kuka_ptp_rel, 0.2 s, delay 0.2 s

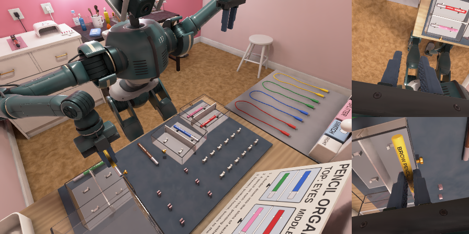R joints 112 86 -101 126 -92 86 -141, 381 -360 104, 26 1 -97, -1 100 1, 11. L joints 147 50 -101 102 -46 114 -122, 323 235 355, 0 0 -100, 0 -100 0, 28. Torso joints 255. Base. Camera 761 -393 599, -56 45 -70, 65 76 -3

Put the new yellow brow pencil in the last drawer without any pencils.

R: PTP_REL {A1 -0.09, A2 0.64, A3 0.12, A4 -0.07, A5 -0.04, A6 0.05, A7 -0.69}
R: GRIP(0.1)
